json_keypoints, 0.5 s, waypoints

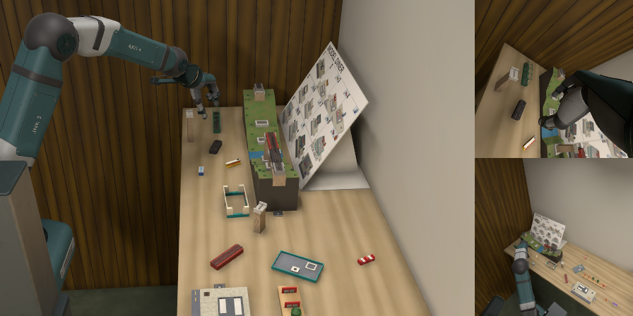R 565 -401 155, 4 -23 -97, 88 -46 15, 34, tips 15 13 124, 15 80 126, 6 44 74. Base. Camera -818 -454 867, 84 -2 -54, -1 -100 1
{"arm": {"points": [560.0, -373.6, 271.9, 541.5, -388.3, 151.2, 589.0, -413.0, 159.1], "thumb": [15.1, 12.8, 124.2], "index": [15.0, 80.1, 125.7], "middle": [6.0, 43.8, 74.3]}, "base": [0.0, 0.0, 0.000]}

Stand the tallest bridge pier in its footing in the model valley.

{"arm": {"points": [620.9, -262.3, 260.3, 600.8, -318.6, 152.7, 655.0, -317.0, 155.5], "thumb": [15.1, 12.9, 124.2], "index": [15.0, 79.9, 125.7], "middle": [5.7, 44.0, 73.9]}, "base": [-0.1, 0.0, 0.000]}
